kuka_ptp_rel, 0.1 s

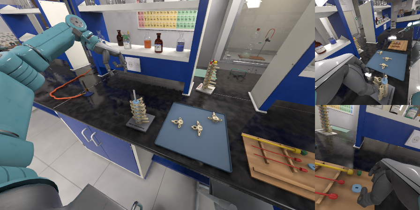R joints 78 65 -89 45 133 -43 -18, 564 -557 75, 11 43 -90, 97 -24 0, 25, tips 16 19 107, 16 74 108, 6 43 74. L joints 112 61 -89 55 130 -91 -24, 503 396 327, -27 -38 -88, -82 58 1, 29, tips 16 -16 125, 16 -77 126, 6 -44 74. Torso joints 360. Base. Head 23 40. Camera 129 31 526, 71 31 -64, 40 -92 0

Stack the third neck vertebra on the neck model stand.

R: PTP_REL {A1 -0.34, A2 -0.47, A3 0.34, A4 -1.22, A5 0.58, A6 -0.50, A7 -0.85}
R: GRIP(25.0)
L: PTP_REL {A1 0.12, A2 -0.02, A3 -0.02, A4 0.51, A5 -0.10, A6 0.23, A7 0.44}
L: GRIP(29.0)
SET_base({forward 0.1, left 1.1, turn_left -0.07})
